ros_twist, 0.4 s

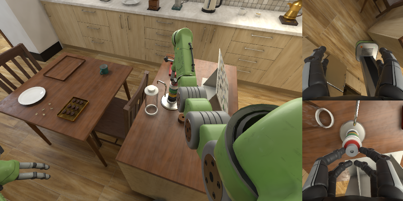R 595 -477 203, -6 -4 -100, 54 -84 0, 31, tips 18 -24 148, 18 24 147, -18 10 143, -18 -8 143. L 416 307 201, 0 0 -100, 0 -100 0, 126, tips 18 74 147, 18 -74 147, -18 -74 147, -18 74 147. Base. Head -28 50. Camera 102 -37 792, 57 -30 -77, -47 -88 0

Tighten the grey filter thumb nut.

right_twist: {linear: {x: 0.012, y: -0.010, z: 0.001}, angular: {x: 0.01, y: 0.00, z: 1.04}}
right_gripper: {position: 0.044}
right_thumb: {thumb_x: 0.003, thumb_y: -0.014, thumb_z: -0.002}
right_index: {index_x: 0.000, index_y: 0.015, index_z: -0.002}
right_middle: {middle_x: 0.000, middle_y: 0.045, middle_z: 0.006}
right_ring: {ring_x: 0.000, ring_y: -0.048, ring_z: 0.006}
left_twist: {linear: {x: 0.000, y: -0.001, z: 0.000}, angular: {x: 0.00, y: 0.00, z: 0.00}}
left_gripper: {position: 0.126}
left_thumb: {thumb_x: 0.000, thumb_y: 0.000, thumb_z: 0.000}
left_index: {index_x: 0.000, index_y: 0.000, index_z: 0.000}
left_middle: {middle_x: 0.000, middle_y: 0.000, middle_z: 0.000}
left_ring: {ring_x: 0.000, ring_y: 0.000, ring_z: 0.000}
cmd_vel: {linear: {x: 0.000, y: 0.000}, angular: {z: 0.000}}
head: {pan: 0.00, tilt: 0.00}
